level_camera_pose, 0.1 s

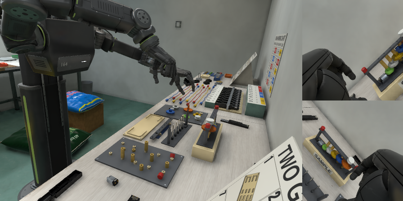R 53 151 645, 0 100 0, 97 0 -25, 22, tips 13 15 104, 13 63 105, 5 36 63, -8 34 56, -18 33 50. L 169 223 799, 41 87 -27, -73 49 48, 22, tips 13 -16 104, 13 -63 105, 5 -36 62, -8 -34 56, -18 -33 50. Base. Camera 377, 2 33 95, 100 -6 0
R513538411500600500597500475022t500500500i500500500m500500500r500500500l500500500 L542556450541587473427549548022t500500500i500500500m500500500r500500500l500500500 B500500500

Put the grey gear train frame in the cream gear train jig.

R513549405500600500598500480022t500499500 L546560441549581468433558545023t500501500i500499500
